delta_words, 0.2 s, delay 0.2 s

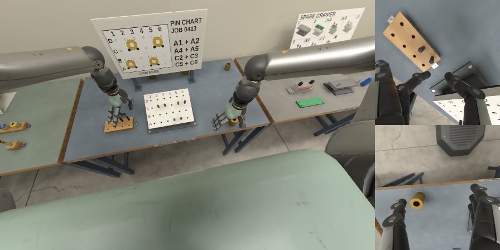R 210 567 329, 0 100 0, -98 0 -20, 126, tips 0 -75 145, 23 74 147, 0 74 147, -23 74 147. L -334 583 414, 0 100 0, 55 0 84, 28, tips 0 24 145, 23 -98 133, 0 -22 146, -23 -102 129. Base. Camera 1512, 0 87 49, 100 0 0

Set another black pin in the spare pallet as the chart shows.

R right 0t500500500i500500500m500500500r500500500 L left 22 down 50 near 9 tipaway 0 open 1t500500500i500496496m500500500r500499500 B500500500
